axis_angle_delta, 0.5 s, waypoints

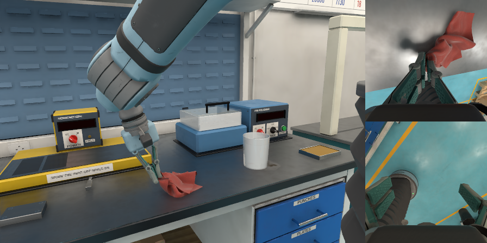R 521 -388 269, 0 0 -100, 0 -100 0, 120. L 356 537 63, 19 -20 -96, 68 -68 28, 2. Camera -171 233 339, 90 37 -21, 37 -93 -4

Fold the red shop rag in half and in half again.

right position: 0.1 0.0 0.0; rotation: -1.00 0.01 -0.08 0.1
left position: -1.4 1.5 -1.7; rotation: 0.97 -0.03 0.25 0.5; gripper: 0.0
